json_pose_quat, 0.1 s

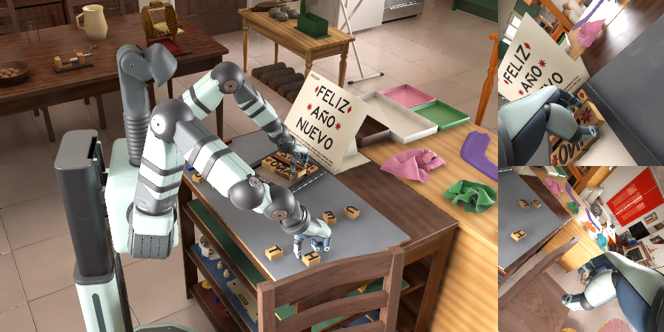R 435 -301 277, 0 0 -100, 97 26 0, 30, tips 12 10 105, 13 68 105, 6 36 62, -8 34 55. L 545 328 74, 0 0 -100, -80 -60 0, 24, tips 13 -14 104, 13 -64 105, 5 -38 53, -9 -36 47. Base. Camera 179 -1176 1108, 11 83 -55, 99 -12 0
{"right": {"position": [0.435, -0.301, 0.277], "rotation": [0.001, 0.608, 0.794, 0.000], "gripper": 0.030, "thumb": [0.012, 0.010, 0.105], "index": [0.013, 0.068, 0.105], "middle": [0.006, 0.036, 0.062], "ring": [-0.008, 0.034, 0.055]}, "left": {"position": [0.545, 0.328, 0.074], "rotation": [0.001, -0.896, 0.445, 0.000], "gripper": 0.024, "thumb": [0.013, -0.014, 0.104], "index": [0.013, -0.064, 0.105], "middle": [0.005, -0.038, 0.053], "ring": [-0.009, -0.036, 0.047]}, "base": [0.000, 0.000, 0.000]}

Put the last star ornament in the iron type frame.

{"right": {"index": [0.013, 0.069, 0.105]}, "left": {"position": [0.544, 0.330, 0.073], "gripper": 0.009, "thumb": [0.013, -0.027, 0.102], "index": [0.014, -0.051, 0.103]}}
